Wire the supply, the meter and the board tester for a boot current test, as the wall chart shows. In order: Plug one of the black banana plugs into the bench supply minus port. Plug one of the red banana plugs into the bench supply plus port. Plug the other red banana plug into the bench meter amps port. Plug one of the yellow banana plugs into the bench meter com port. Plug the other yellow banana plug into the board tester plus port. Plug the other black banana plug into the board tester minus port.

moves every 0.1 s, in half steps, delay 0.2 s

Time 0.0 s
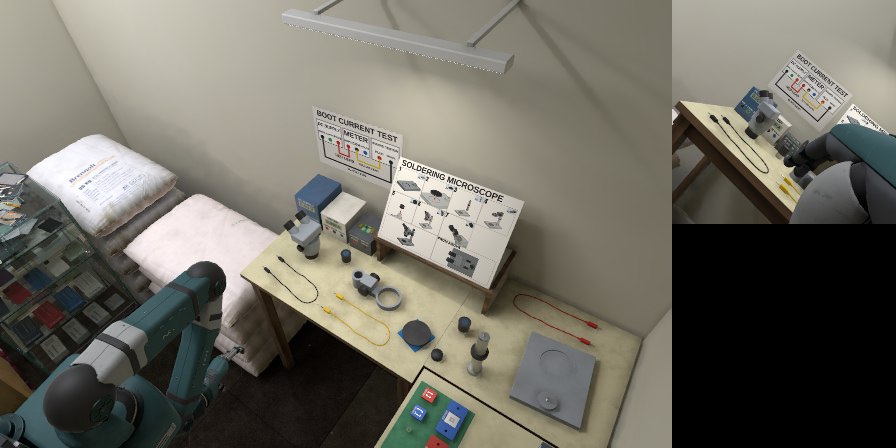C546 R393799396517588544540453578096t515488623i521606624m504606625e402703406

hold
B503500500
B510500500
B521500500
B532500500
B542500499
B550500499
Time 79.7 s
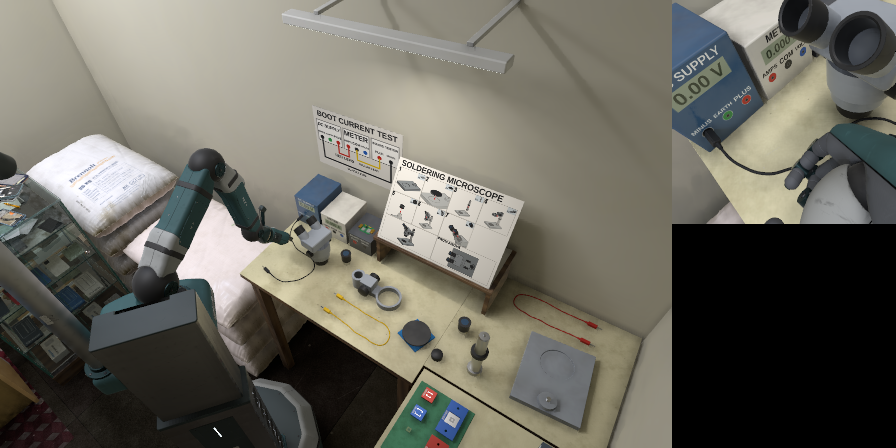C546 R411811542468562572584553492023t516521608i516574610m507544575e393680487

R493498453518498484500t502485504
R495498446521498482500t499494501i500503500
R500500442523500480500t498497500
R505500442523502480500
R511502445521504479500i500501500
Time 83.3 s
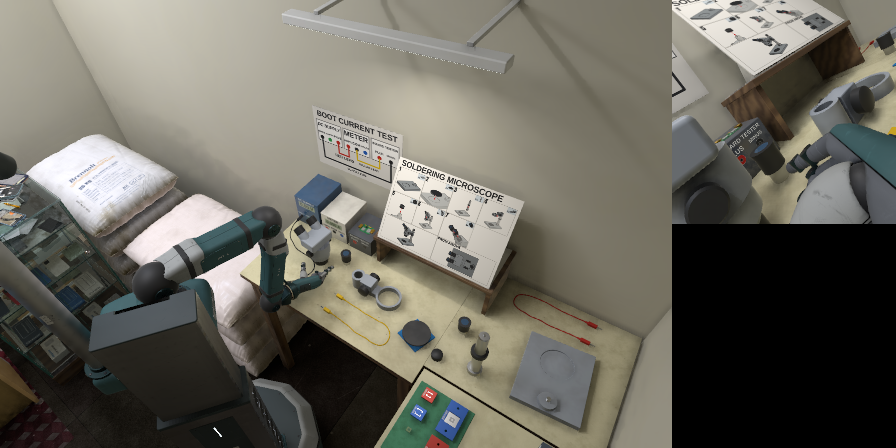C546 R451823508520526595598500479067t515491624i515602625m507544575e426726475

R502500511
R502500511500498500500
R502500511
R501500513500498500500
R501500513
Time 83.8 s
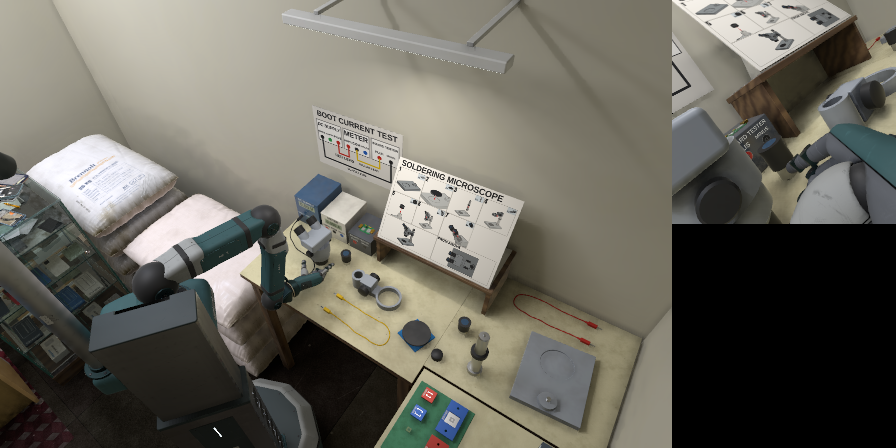C546 R451823511518526595598500481067t515491624i515602625m507544575e425725476

R501500513500498500500
R502500511
R502500511500498500500
R502500511
R499500511500498500500
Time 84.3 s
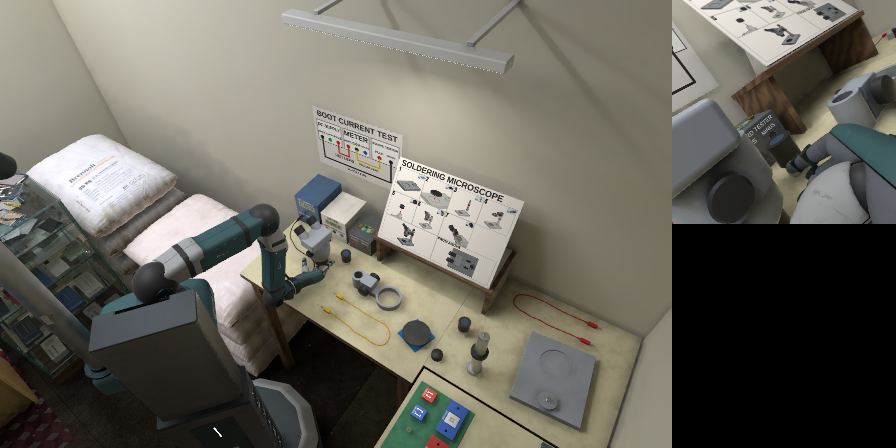C546 R452823515517525595598500483067t515491624i515602625m507544575e424725477

R499500511
R499500511499498498500
R502500511
R502500511500498500500
R501500513
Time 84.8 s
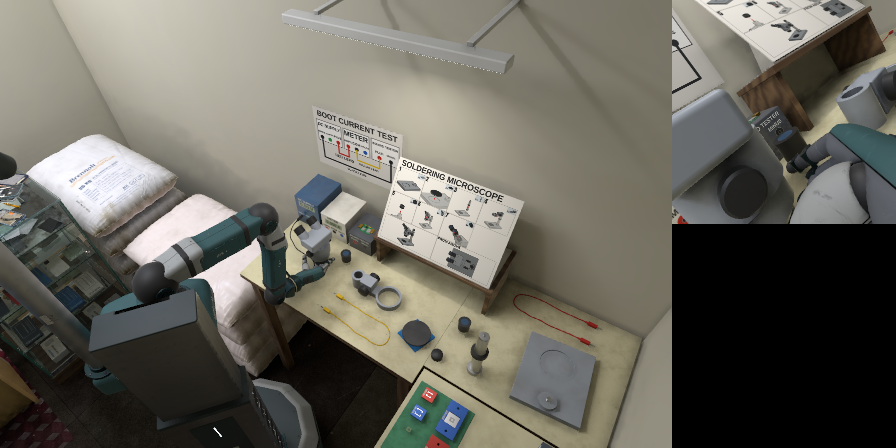C546 R452823518515526595599500484067t515491624i515602625m507544575e423725478

R499500511
R501500507
R500500503500500500500
R500500500
hold
Rm499500500
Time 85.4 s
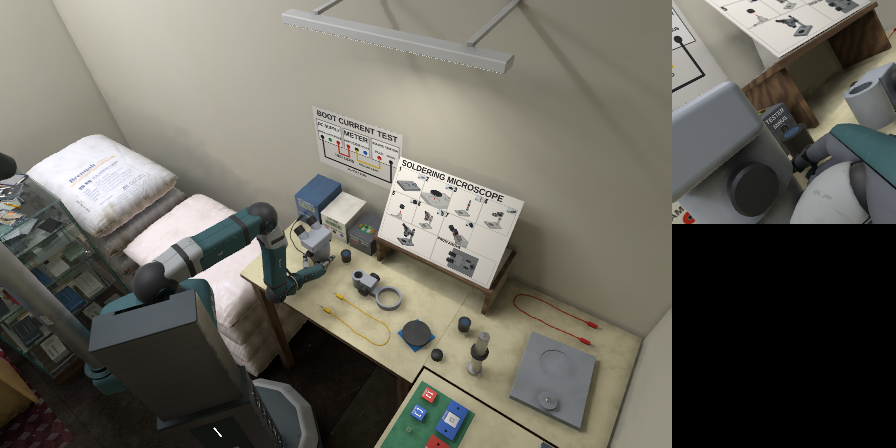C546 R452823520514526596599500485067t515491624i515602625m507544574e422725479

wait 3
Rt500512501i500489501
Rt500513500i500488501
Rt500511498i500489497m501500500
Rt500505497i500497498
Rt500502501i500497501m500500499
Rt501508503i501490503m500500497
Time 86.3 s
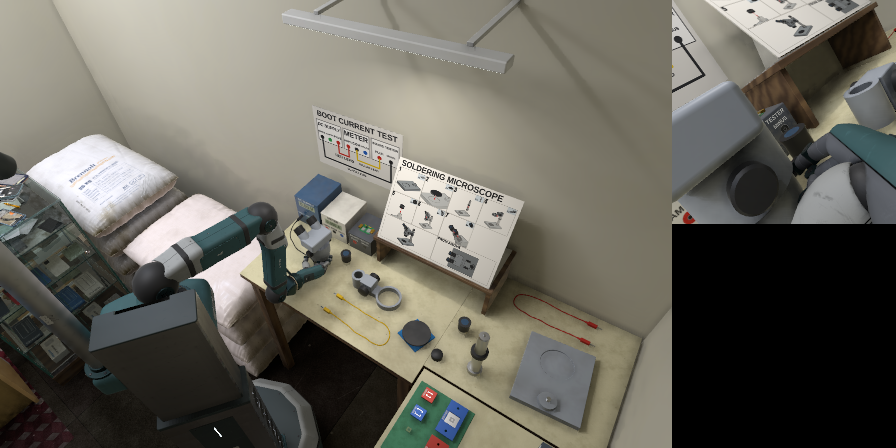C546 R452823520514526596599500485050t515502625i515592626m506544574e422725479

Rt501513502i501484502
Rm500500497
Rt500517499i501481499m500500497
Rm500500497
Rm500500497
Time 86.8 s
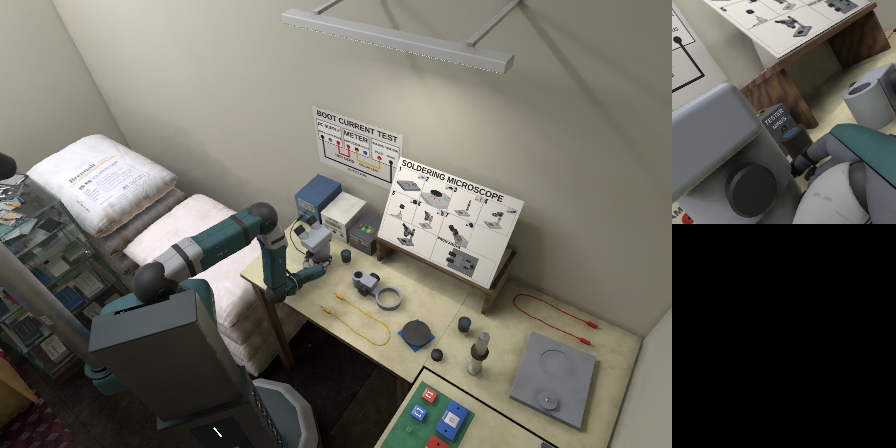C546 R452823520514526596599500485045t515506625i515589626m506544571e422725479

Rt501516499m500500497
hold
Rm500500497
hold
hold
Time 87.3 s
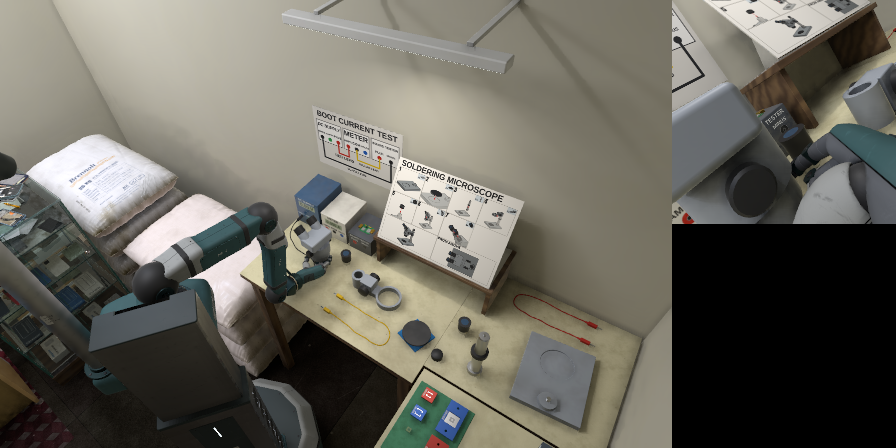C546 R452823520514526596599500485045t515507625i515589626m506544566e422725479

Rm500501498
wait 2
R497500503
R494500505500498500500
R490500506
R487500506500498500500
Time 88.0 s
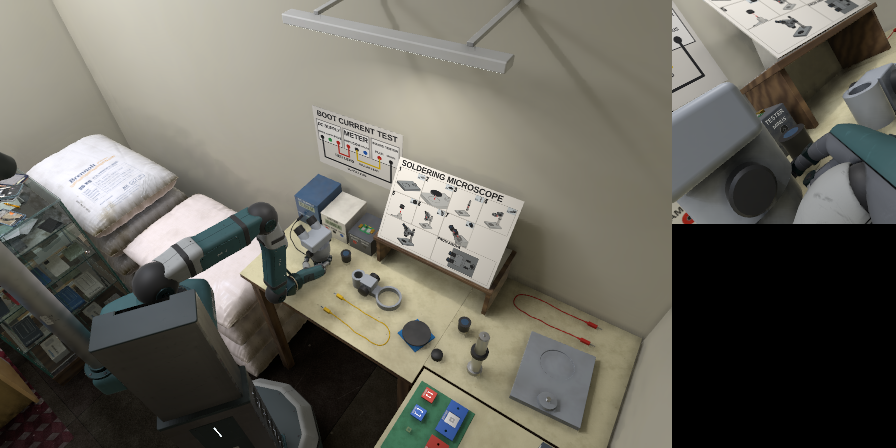C546 R452823520514526596599500485045t515507625i515589626m506545562e422725479

R485500508500496500500
R484500509
R482500510500496500500
R482500510500496500500
R482500510500496500500
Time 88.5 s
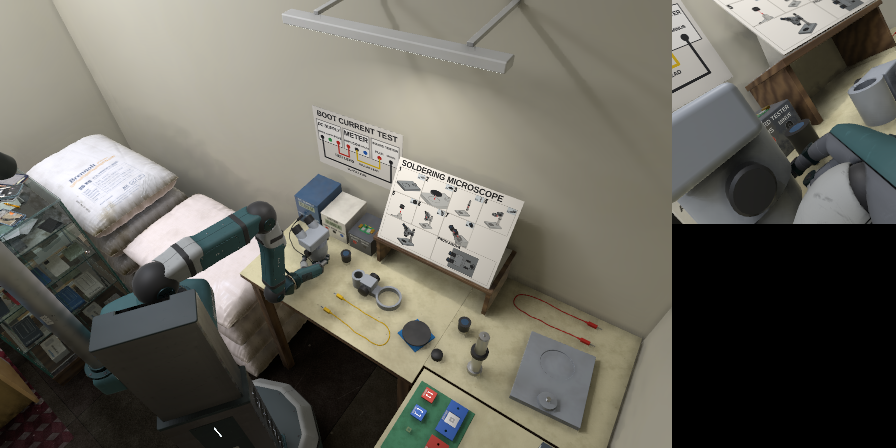C546 R449823521512526596599500487045t515507625i515589626m506545562e421725480

R485502508
R488502505500498500500
R490500504500498500500
hold
hold
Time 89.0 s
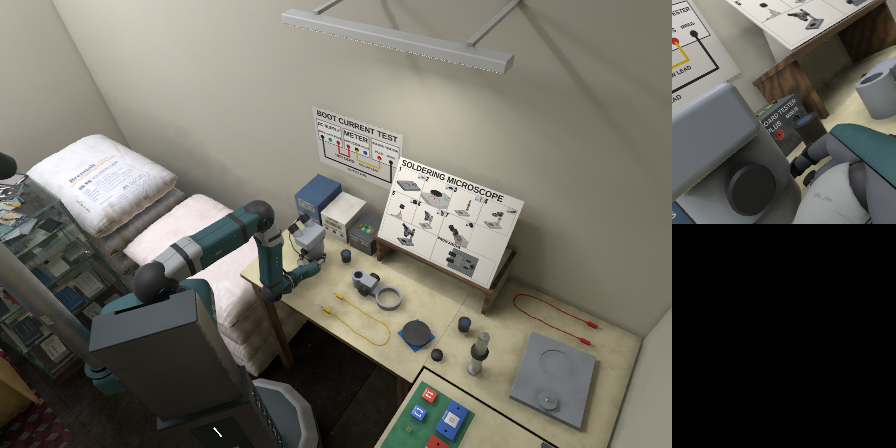C546 R446823523510525596600500490044t515508625i515589626m506545562e419725482

hold
R497500503
R493500504500498500500
R491500505
R488500505500498500500
R487500506500498500500
R487500506500496500500
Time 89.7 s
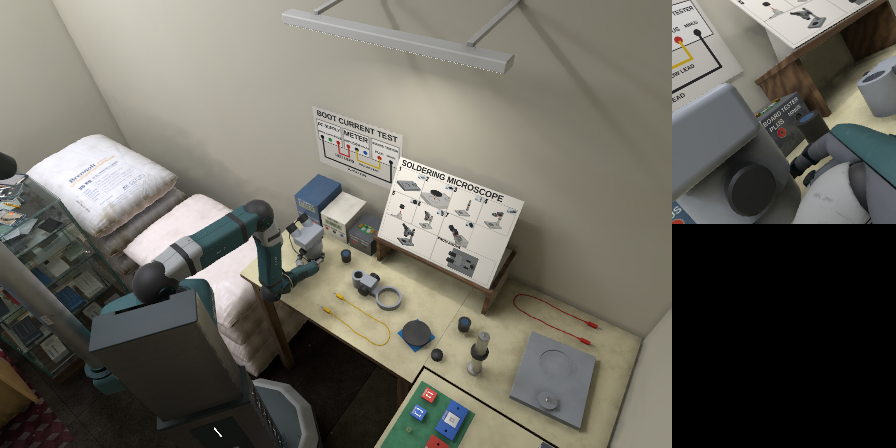C546 R445823523509525596600500491044t515508625i515589626m506545562e418725482

R487500506
R487500506
R487498506500496500500
R487498506
R487498506
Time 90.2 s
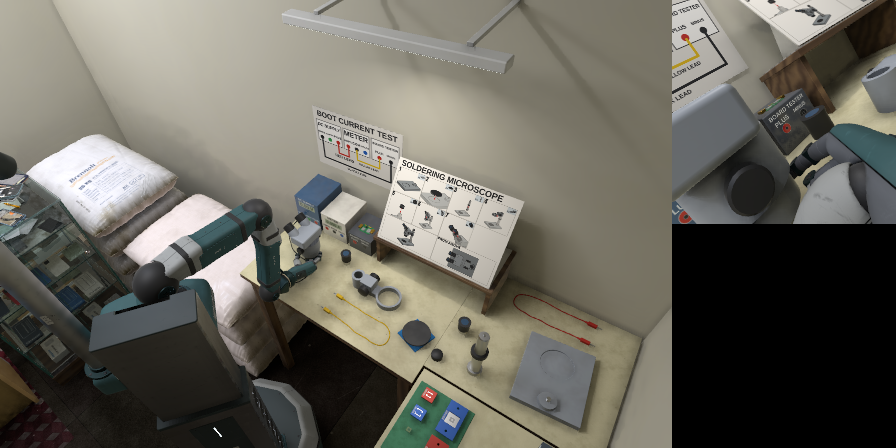C546 R442823524507525597600500493044t515508625i515589626m506545562e417725484

R486500505500496500500
R486500505
R486500505
R486500505498496501500
R486500505
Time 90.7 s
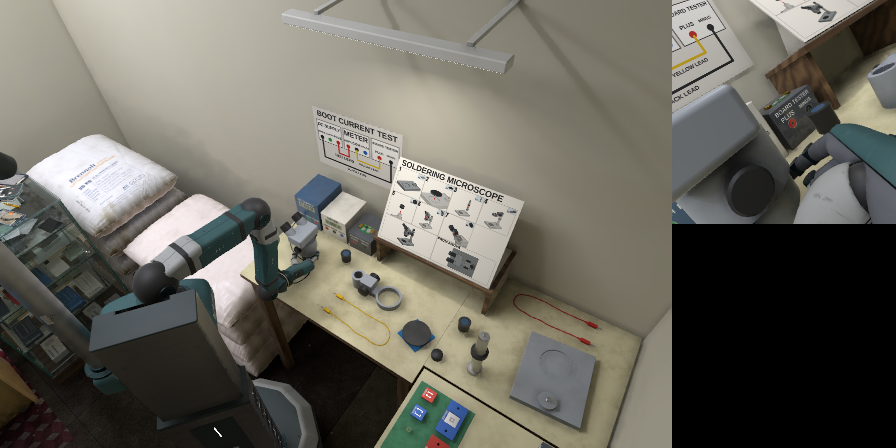C546 R439823526505525597600500495044t515508625i515589626m506545562e416725485

R486500505500496500500
R486500505
R486500505
R486500505500496500500
R486500505
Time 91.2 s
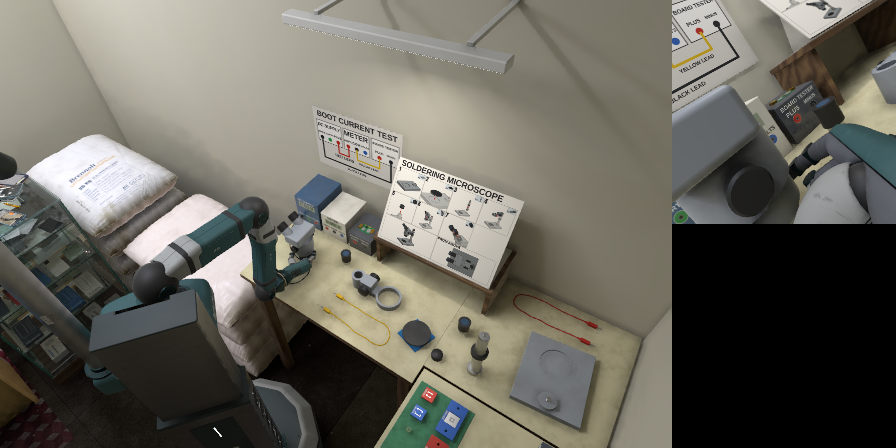C546 R436823526502526597600500498043t515508625i515589626m506545562e414725486

R486500505
R486498505500498500500
R486500505500496500500
R486500505
R486500505
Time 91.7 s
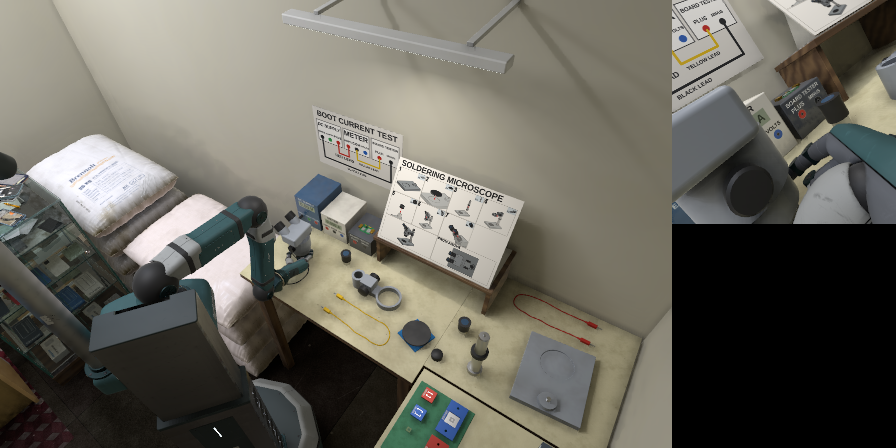C546 R433823527500526597600500500043t515509625i515589626m506545562e413725487

R486500505500496500500
R486500505
R486500505
R486500505500496500500
R486500505
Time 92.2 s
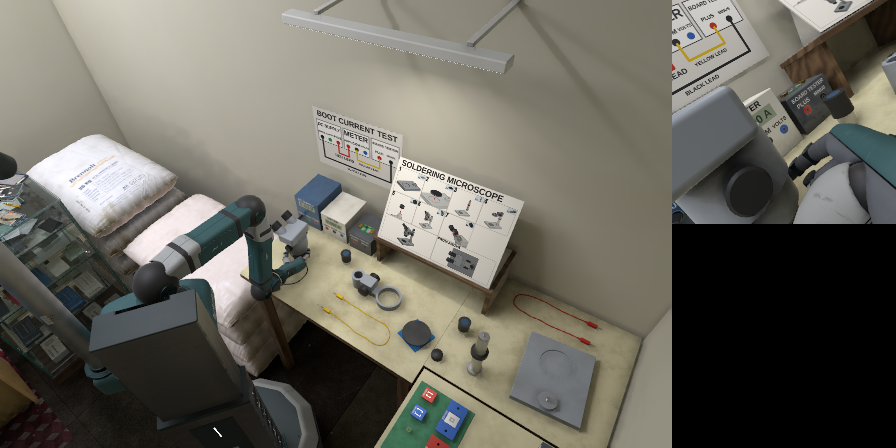C546 R430823528498526597600500502043t515509625i515589626m506545562e411725488

R486500505500496500500
R486500505
R486500505500496500500
R486500505t500514499i502480499
R486500505500496500500
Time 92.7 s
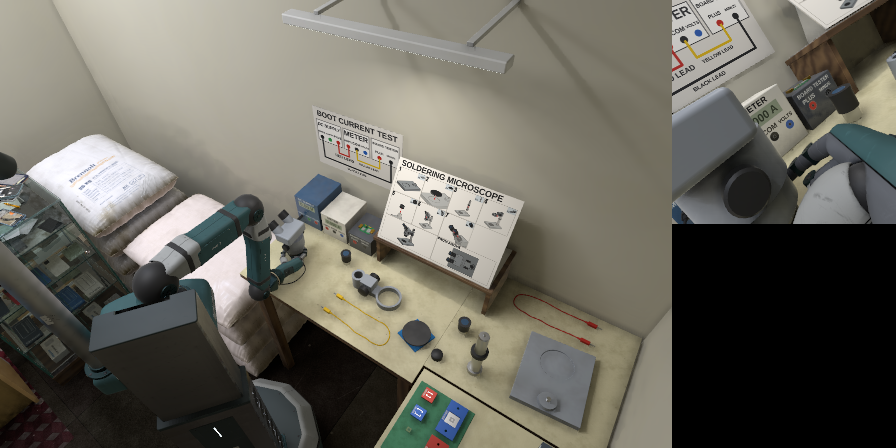C546 R427823529496526597600500504042t515509625i515588626m506545562e410726490

R486502505
R486502505
R487500503500496500500
R486500505
R486500505
